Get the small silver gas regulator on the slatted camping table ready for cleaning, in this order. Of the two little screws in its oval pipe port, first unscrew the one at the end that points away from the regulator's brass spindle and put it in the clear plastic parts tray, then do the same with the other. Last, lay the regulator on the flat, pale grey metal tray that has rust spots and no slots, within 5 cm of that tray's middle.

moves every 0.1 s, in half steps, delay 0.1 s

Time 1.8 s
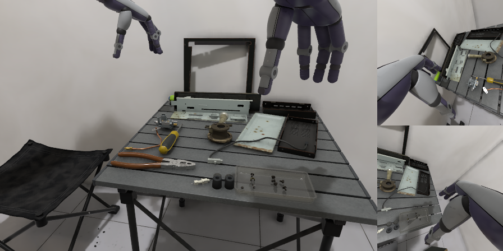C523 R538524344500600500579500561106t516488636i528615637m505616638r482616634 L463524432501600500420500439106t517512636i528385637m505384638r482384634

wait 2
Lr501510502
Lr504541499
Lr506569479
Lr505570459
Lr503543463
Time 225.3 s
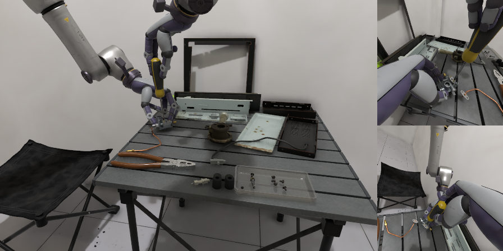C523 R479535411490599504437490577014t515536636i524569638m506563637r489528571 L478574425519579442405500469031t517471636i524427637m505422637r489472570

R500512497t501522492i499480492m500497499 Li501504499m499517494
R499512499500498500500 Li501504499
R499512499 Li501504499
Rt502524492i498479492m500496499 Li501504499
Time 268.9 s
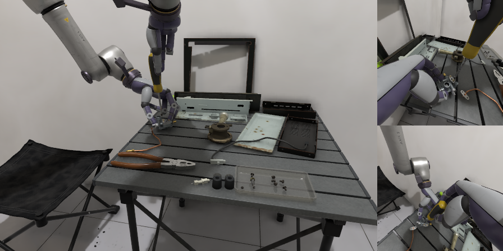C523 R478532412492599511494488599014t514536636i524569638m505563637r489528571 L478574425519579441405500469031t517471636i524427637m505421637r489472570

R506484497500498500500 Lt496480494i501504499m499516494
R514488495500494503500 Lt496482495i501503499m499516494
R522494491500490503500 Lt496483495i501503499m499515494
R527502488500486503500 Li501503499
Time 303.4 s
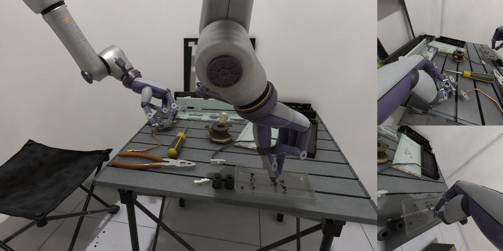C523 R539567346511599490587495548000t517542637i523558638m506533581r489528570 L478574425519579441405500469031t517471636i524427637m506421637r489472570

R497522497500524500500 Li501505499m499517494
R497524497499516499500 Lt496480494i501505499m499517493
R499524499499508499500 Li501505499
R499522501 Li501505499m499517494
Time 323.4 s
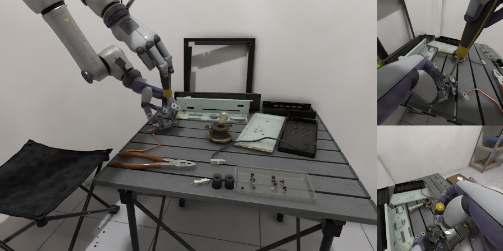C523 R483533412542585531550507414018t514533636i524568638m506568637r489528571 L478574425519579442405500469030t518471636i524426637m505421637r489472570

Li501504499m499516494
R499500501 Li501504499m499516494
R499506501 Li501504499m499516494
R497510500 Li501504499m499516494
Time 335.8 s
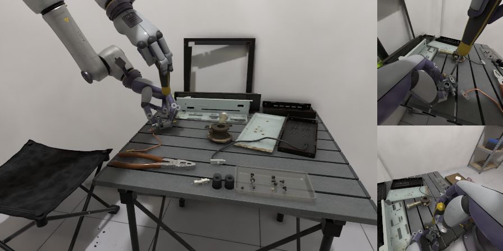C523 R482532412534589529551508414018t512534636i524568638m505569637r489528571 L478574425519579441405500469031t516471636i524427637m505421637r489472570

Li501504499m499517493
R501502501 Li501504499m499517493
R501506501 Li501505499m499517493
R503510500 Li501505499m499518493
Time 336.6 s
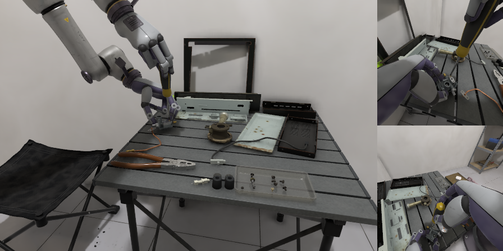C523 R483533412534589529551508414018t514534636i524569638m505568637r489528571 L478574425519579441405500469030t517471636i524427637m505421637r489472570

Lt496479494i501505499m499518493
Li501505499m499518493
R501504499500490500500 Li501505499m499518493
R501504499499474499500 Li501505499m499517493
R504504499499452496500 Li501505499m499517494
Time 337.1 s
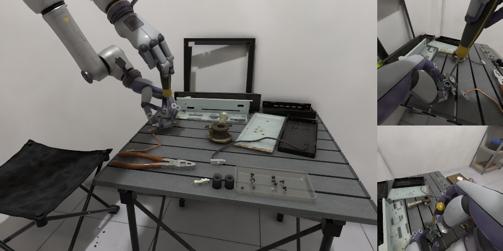C523 R483533412533589531555508417018t514534636i524569638m505568637r489528571 L478574425519579442405500469030t517471636i524427637m505421637r489472570

R506504497499430493500 Lt496480494i501505499m499517494
R504504496499414490500 Li501505499m499517494
R503504497498406489500 Li501505499m499517494
R506504500496404490500 Li501505499m499517494
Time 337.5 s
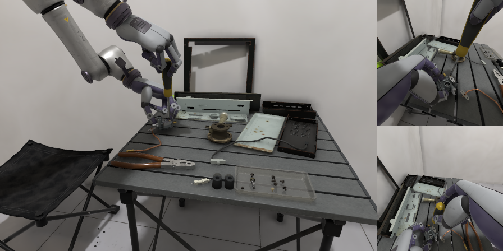C523 R484533412518588544591502458018t514533636i524569638m506568637r489528571 L478574425519579441405500469030t518471636i524427637m505421637r489472570

R506504500496402490500 Lt495481495i501504499m499517494
R506504500498406491500t502526491i500488496m500487495 Li501504499m499517494
R504504502498412491500 Li501504499m499517494
R504504504498418491500 Li501504499m499517494
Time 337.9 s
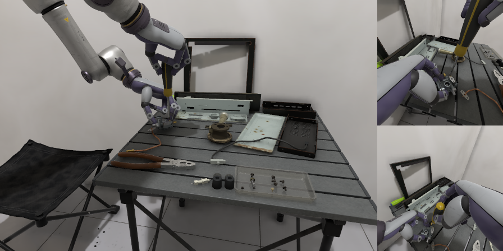C523 R484533413491589546596495528018t514534636i524569639m505568637r489528571 L478574425519579442405500469030t518471636i524427637m505421637r489472570

R501504504498418491500 Lt495482495i501504499m499516494
R504502504499420493500 Li501504499m499516494
R506498503500426494500 Li501504499m499516494
R503498500502436493500 Li501504499m499516494
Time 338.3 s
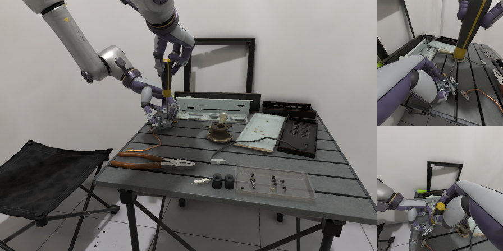C523 R484534413473591532562491578018t514534636i524569639m506568637r489528571 L478574425519579442405500469031t517471636i524427637m506421637r489472570

R501498501502440493500 Li501504499m499516494
R503500503500444494500 Li501504499m499516494
R504500504499450496500 Li501504499m499516494
R503498503500456497500 Lt496481494i501504499m499516494
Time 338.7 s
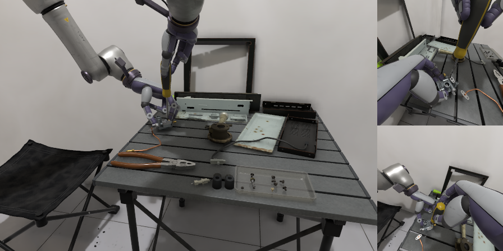C523 R484534414466592518523490597018t514534636i524569639m506568637r489528571 L478574425519579441405500469031t517471636i524427637m506421637r489472570

R500500500502460496500 Li501504499m499516494
R499500501502462496500 Lt496480494i501504499m499517494
R501500504501464499500 Li501504499
R501500501501464499500 Lt496479494i501505499m499517493
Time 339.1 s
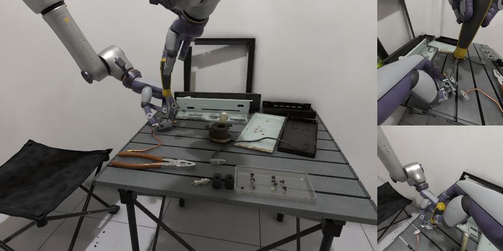C523 R484534414466594507492490599018t514534636i524569639m506568637r489528571 L478574425519579442405500469031t517471636i524427637m505421637r489472570

R499500501500458497500 Li501505499m499518493
R499500501500454497500 Li501505499m499518493
R500504500497462497500 Li501505499m499517493
R501502499497476500500 Li501505499m499517493
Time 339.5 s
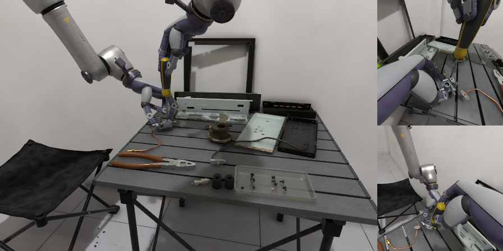C523 R484534414468595496461490592018t514534636i524569639m505568637r489528571 L478574425519579442405500469030t517471636i524427637m505422637r489472570

R499500499500488500500 Li501505499m499517494
R500502500500496500500 Li501505499m499517494
Li501505499m499517494
Li501505499m499517494
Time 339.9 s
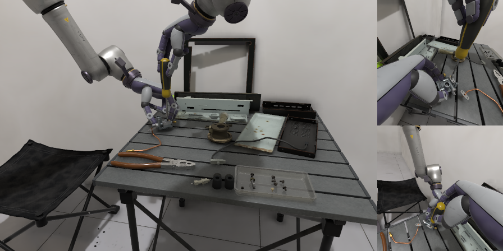C523 R484534413469595493454492588018t514534636i524569639m506568637r489528571 L478574425519579441405500469030t517471636i524427637m506422637r489472570

Li501505499m499517494
R500496500t501525491i500487496m500486494 Li501505499m499517494
R500488500 Li501505499m499517493
R500482500501510501500 Li501504499m499517493
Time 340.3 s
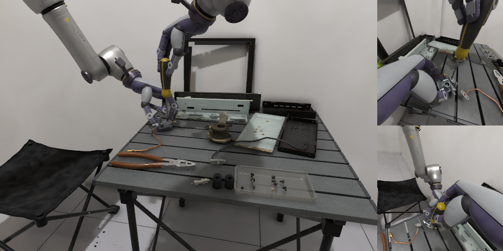C523 R484533413469595493454492588018t514534636i524569639m506568637r489528571 L478574425519579442405500469030t517471636i524427637m506421637r489472570

R501480501501532504500 Lt496480494i501504499m499517494
R501484499503548506500 Li501504499m499517494
R503492494501548504500 Li501504499m499517494
R503500492500542503500 Li501505499m499517493
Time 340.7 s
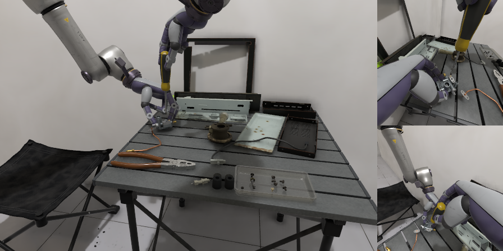C523 R483529414465594503478489597018t513534636i524569638m506568638r489528571 L478574425519579441405500469030t517471636i524427637m506421637r489472570

R502502493500538503500 Lt496479494i501505499m499517493
R500502494499536501500 Li501505499m499517493
R500500497499538501500 Li501505499m499517494
R499500499499540501500 Li501505499m499517494
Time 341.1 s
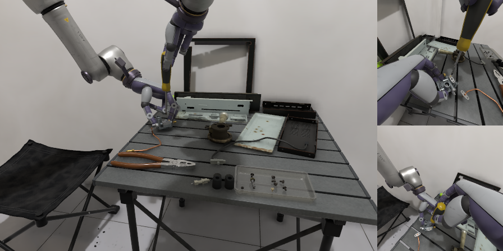C523 R484529413465593514508489599018t513534636i524569638m506568638r489528571 L478574425519579441405500469030t517471636i524427637m506422637r489472570

R500500500499538501500 Li501505499m499517494
R500500500500538503500 Li501505499m499517493
R497500497501540501500 Li501505499m499517493
R500500500500548503500 Li501505499m499517493
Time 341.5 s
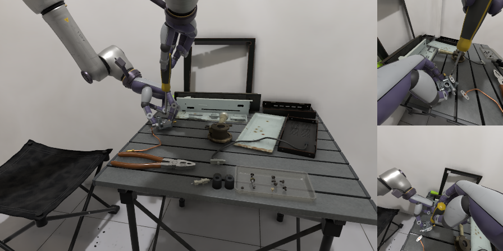C523 R484530413467592524537489592018t513534636i524569638m505569638r489528571 L478574425519579441405500469030t517471636i524427637m506422637r489472570

R499500501500554503500 Li501505499m499517494
R497500500500556503500 Li501505499m499517494
R497500500498558504500 Li501504499m499517494
R496500501498566504500 Li501505499m499517493
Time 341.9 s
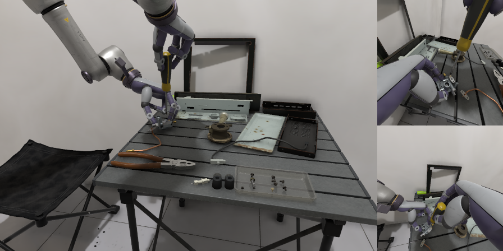C523 R484530412477591535571491570018t513534636i524569638m506569638r489528571 L478574425519579441405500469030t517471636i524427637m505422637r489472570

R497498500500570506500 Lt496480494i501504499m499517493
R497500500500574506500 Li501504499m499517494
R497500503498578507500 Li501505499m499517494
R493500504498582507500 Lt496479494i501505499m499517494
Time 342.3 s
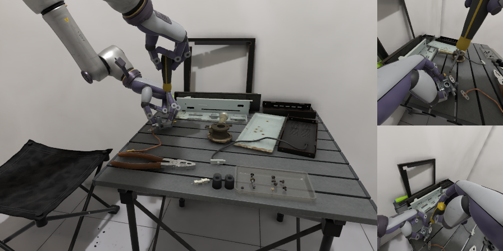C523 R484530412493590543597496524018t513534636i524569638m505569638r489528571 L478574425519579441405500469030t517471636i524427637m506422637r489472570

R494500500500590508500 Li501505499m499517493
R496500501499598511500 Li501505499m499517493
R494500505499602511500 Li501505499m499517493
R494500505499600511500 Li501505499m499517494
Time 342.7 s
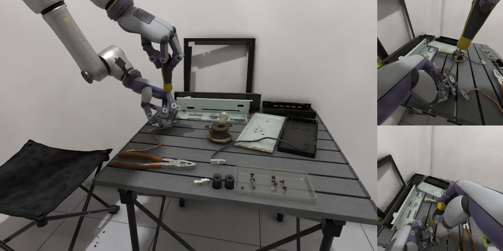C523 R484530412517590539589503455018t513534636i524569638m505568638r489528571 L478574425519579441405500469030t517471636i524427637m505422637r489472570

R493500504499586511500 Li501505499m499517494
R500500503499558511500 Li501505499m499517494
R503502500501528507500t503524492i500487496 Li501504499m499517494
R503506497501510501500 Lt496480494i501505499m499517493
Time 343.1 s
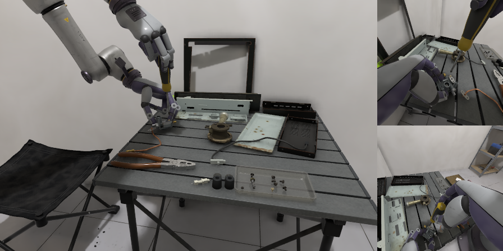C523 R483530412527593526553508416018t513534636i524569638m505568638r489528571 L478574425519579442405500469030t517471636i524427637m506422637r489472570

R500510500 Li501504499m499517494
R501510501 Li501504499m499517494
R501508501500500500500 Li501504499m499517494
Li501504499m499517493
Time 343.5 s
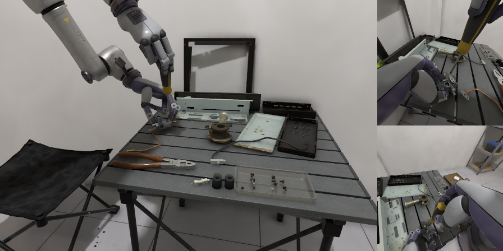C523 R483532411528593526551509414018t513534636i524569638m506568638r489528571 L478574425519579441405500469030t517471636i524427637m506422637r489472570

R500502500 Lt496479494i501505499m499517493
Li501505499m499517493
Li501505499m499517494
Li501505499m499517494
R504496504497500503500 Li501505499m499517494
R503496503 Li501505499m499517493
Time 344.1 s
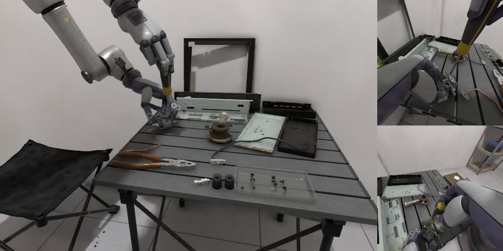C523 R483532411528593526551509414018t513534636i524569638m506568638r489528571 L478574425519579441405500469030t517471636i524427637m506422637r489472570

R499498501497500500500 Li501505499m499517493
Li501505499m499517493
R499504501 Li501505499m499517494
R500508500 Li501505499m499517494
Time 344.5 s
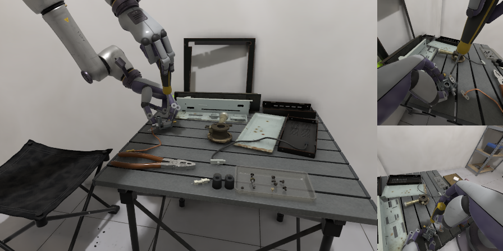C523 R483532412527593524551507414018t513534636i524569638m505568638r489528571 L478574425519579441405500469030t517471636i524427637m506422637r489472570

Li501505499m499517494
Li501505499m499517494
Li501505499m499517494
Li501505499m499517493
Lt496480494i501505499m499517493
R499502499 Li501504499m499517494
R499504499 Li501504499m499517494
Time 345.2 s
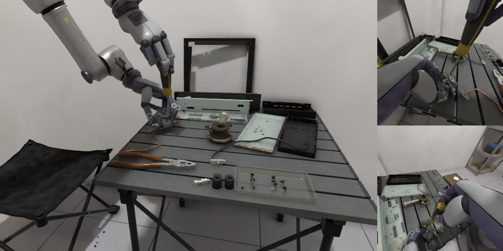C523 R483533412527593524551507414018t513534636i524569638m505568638r489528571 L478574425519579441405500469030t517471636i524427637m505422637r489472570

R500506500 Li501504499m499517494
R500508500 Li501505499m499517494
Li501505499m499517494
Li501505499m499517493
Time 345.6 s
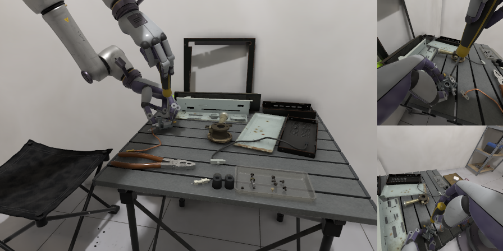C523 R483533412527593524551507414018t513534636i524569638m506568637r489528571 L478574425519579441405500469030t517471636i524427637m506421637r489472570

Li501505499m499517493
Li501505499m499517494
R500506500500494500500 Li501505499m499517494
R501506501499476499500 Li501504499m499517494
R504504499499452496500 Li501505499m499517494
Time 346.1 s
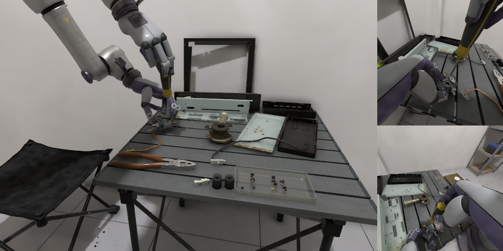C523 R483534412527593525554507416018t514534636i524569638m505568637r489528571 L478574425519579442405500469030t518471636i524427637m505421637r489472570

R506504497499430493500 Li501505499m499517494
R504504496499412490500 Li501505499m499517494
R503504497498404489500 Lt495481495i501505499m499517494
R506504500496400490500t500524492i500487496m500489495 Li501504499m499517494
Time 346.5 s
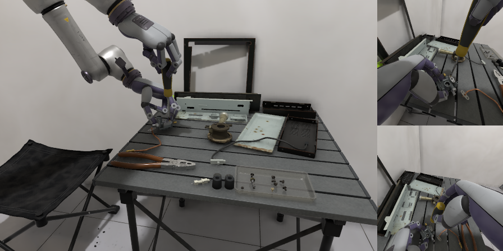C523 R484534412515592536591502458018t515533637i524569639m506567637r489528571 L478574425519579441405500469030t518471636i524427637m505421637r489472570

R506504503496402490500 Li501504499m499516494
R503502500498402489500 Lt494481495i501504499m499516494
R503502500499408490500t499521493i500487496m500492496 Li501504499m499516494
R504504504498412491500 Li501504499m499516494
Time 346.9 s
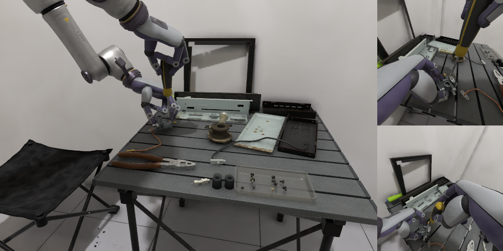C523 R484534412494592538595494531016t515534636i524569638m506565636r489528571 L478574425519579441405500469030t518471636i524427637m505421637r489472570

R504504504498416491500 Lt494482495i501504499m499516494
R503504503499420490500 Li501504499m499516494
R503504503500426492500t500520493i500488496m500493497 Li501504499m499516494
R503502503500434494500i500488496 Li501504499m499515494
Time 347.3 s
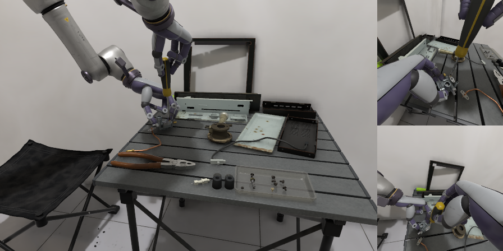C523 R484534413480594527559489580016t514534636i524569638m506565636r489528571 L478574425519579441405500469030t518471636i524427637m505421637r489472570

R503504503500438494500i500488496 Li501504499m499515494
R503504503500442494500t500521493i500488496 Li501504499m499515494
R501504501500450494500 Li501504499m499516494
R501504501502456496500t500522493i500487496 Li501504499m499516495
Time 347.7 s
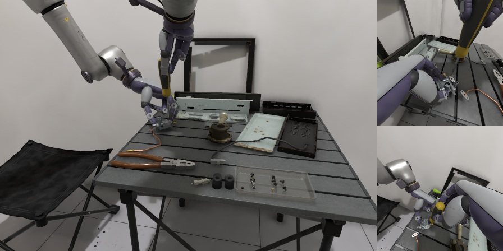C523 R484534413475595515517489598016t514535636i524569638m505565636r489528571 L478574425519579441405500469030t518471636i524427637m505421637r489472570

R503502503501460499500 Li501504499m499516494
R501502504500460497500 Li501504499m499516494
R500504506500462497500 Li501504499m499516494
R501502504501464499500t499520493i500487496 Li501504499m499516494
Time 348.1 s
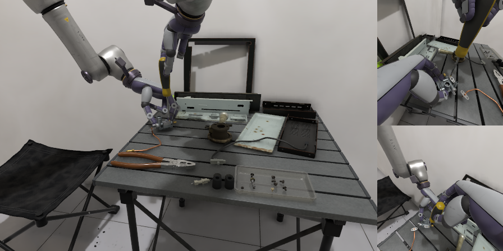C523 R483533414474596507485489598016t514535636i524569638m505565636r489528571 L478574425519579441405500469030t518471636i524427637m505421637r489472570

R500502503501462499500 Li501504499m499516494
R499504501503458497500t499519494i500487496m500494498 Li501504499m499516494
R499504499500462497500 Li501504499m499516494
R499504499499478499500 Lt494481494i501504499m499516494
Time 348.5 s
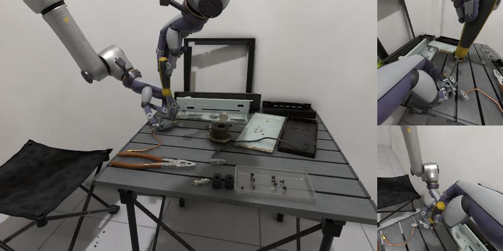C523 R483534413476597500457490590015t513535636i524569638m505565636r489528571 L478574425519579441405500469030t518471636i524427637m506421637r489472570

Rt500517494i500488496m500494497 Li501504499m499516494
R501504499 Li501504499m499516494
Ri500488496 Lt494480494i501505499m499517494
R500500500t501519494i500488496 Li501505499m499517494
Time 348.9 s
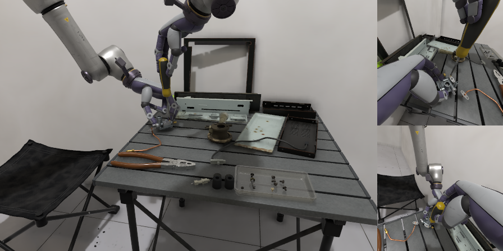C523 R483534413477597498452491587015t513535636i524569638m505565636r489528571 L478574425519579441405500469030t518471636i524427637m506421637r489472570

R500492500t501522492i499486495m500493497 Lt494479494i501505499m499517494
R503486503500504503500t501523492m500492497 Li501505499m499517494
R503482503501522504500t502523492 Lt495480494i501505499m499517494
R503484500503540506500 Lt495480494i501504499m499517494
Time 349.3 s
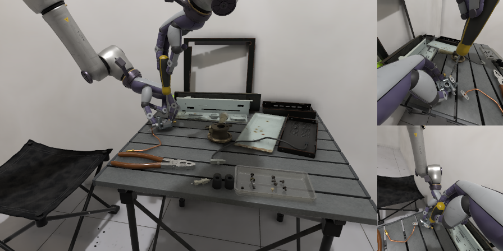C523 R483532413476597499455490589015t512535636i524569638m505565636r489528571 L478574425519579441405500469030t517471636i524427637m506421637r489472570

R501488499501544504500 Lt495481494i501504499m499516494
R502496496500540503500 Li501504499m499516494
R500500497499536501500 Li501504499m499516494
R500502497499534501500t503522493m500492497 Lt495480494i501504499m499517494
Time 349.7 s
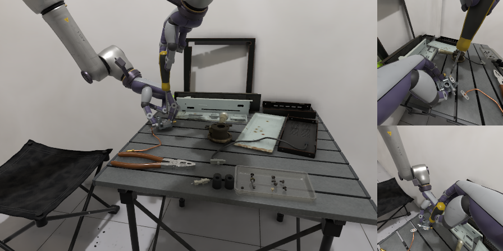C523 R484530413473596508485488598015t512535636i524569638m506565637r489528571 L478574425519579441405500469031t517471636i524427637m506421637r489472570

R500500497500534503500 Lt496479494i501505499m499517494
R501498499500538503500 Li501505499m499517494
R500498500499542501500t504520493i500487496m500493497 Li501505499m499517493
R499500501499542501500 Li501505499m499517494
